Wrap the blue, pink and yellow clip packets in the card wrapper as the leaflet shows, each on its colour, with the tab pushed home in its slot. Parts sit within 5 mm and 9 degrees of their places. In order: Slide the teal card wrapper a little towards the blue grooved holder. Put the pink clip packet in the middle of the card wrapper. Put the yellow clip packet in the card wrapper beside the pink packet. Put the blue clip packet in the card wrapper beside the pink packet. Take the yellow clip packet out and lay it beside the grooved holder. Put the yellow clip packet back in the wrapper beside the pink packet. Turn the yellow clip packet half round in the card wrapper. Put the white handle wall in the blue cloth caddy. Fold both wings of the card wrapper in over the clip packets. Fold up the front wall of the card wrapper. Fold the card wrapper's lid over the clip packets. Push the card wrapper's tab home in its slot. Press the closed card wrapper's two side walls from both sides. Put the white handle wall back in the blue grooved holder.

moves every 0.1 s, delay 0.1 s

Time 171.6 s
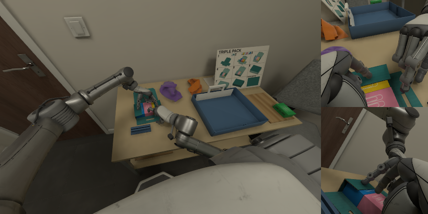C551 R486637348452582532443444560043t512510631i516592633m507547580r489543572e600636277 L478636364510589455404496471076t509512632i518386633m507453580r489457571e407581309

Li498511503
Li498512503
Li498514503
Li498515503
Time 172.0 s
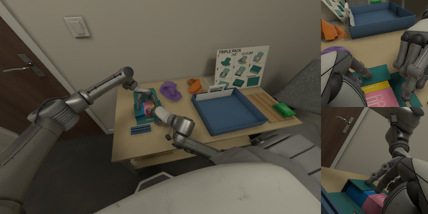C551 R485638348452582532443444560043t512510631i516592633m507547580r489543572e599636277 L478636364509589456404496471074t509510632i518388634m507453580r489457571e407581309

hold
R500500501 Li497514503
hold
hold
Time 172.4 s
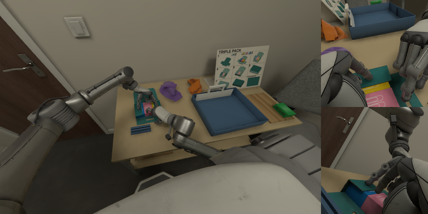C551 R485638348452582531443444560043t512510631i516592633m507547580r489543572e599636278 L478636364510589456404496471072t509510632i517390635m507453580r489457571e407581309

R500500500
hold
R500502500
R500505500
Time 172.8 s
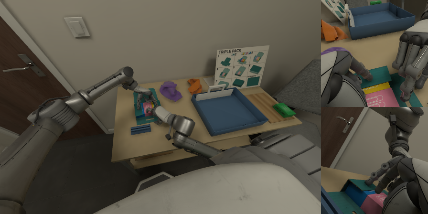C551 R485638348452582531443444560043t512510631i516592633m507547580r489543572e599636278 L478636364510589456404496471072t509510632i517391635m507453580r489457571e407581309

R499506502 Li497512502
R498504504
R498502506
R498501508
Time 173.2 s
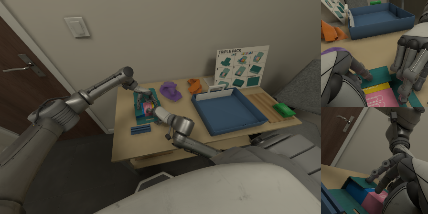C551 R485640350452582531443444560042t512512631i516592633m507547580r489543572e598636278 L478636364510589456404497472071t509510632i517391635m507453580r489457571e407581309

R498501507
hold
hold
R500499504
